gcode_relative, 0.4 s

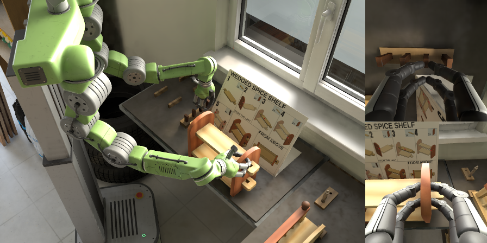R 579 -279 1017, 70 44 -56, 53 -85 -1, 11, tips 19 -14 145, 18 13 145, -18 14 145, -18 -14 145. L 530 164 885, -1 2 -100, 85 53 0, 5, tips 18 10 146, 18 -11 145, -18 -6 147, -18 6 147. Base. Camera 245 -1096 2201, 9 67 -74, 98 -17 -3

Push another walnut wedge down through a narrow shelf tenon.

T1 G91 G1 X0.0 Y0.0 Z0.0 A0.0 B0.0 C0.0 S0.0
T2 G91 G1 X-9.0 Y15.1 Z-0.3 A10.2 B6.1 C0.5 S0.0
T2 M100 (thumb) 0.0 4.4 2.5
T2 M100 (index) 0.0 -8.9 5.0
T2 M100 (middle) 0.0 -6.1 4.9
T2 M100 (ring) 0.0 6.3 5.0
